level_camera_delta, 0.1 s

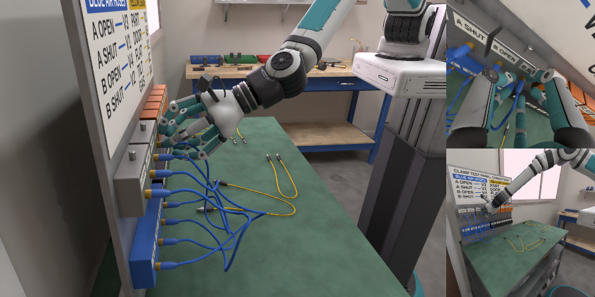R -98 240 520, -86 50 -9, 5 27 96, 37, tips 0 -27 146, 25 -8 147, 15 21 146, -16 22 146, -26 -8 146. Base. Camera 520, 0 45 90, 100 -1 0

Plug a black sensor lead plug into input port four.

R514490500500500500505t500496500i503499500m503503500r497503500l497499500 B500500500
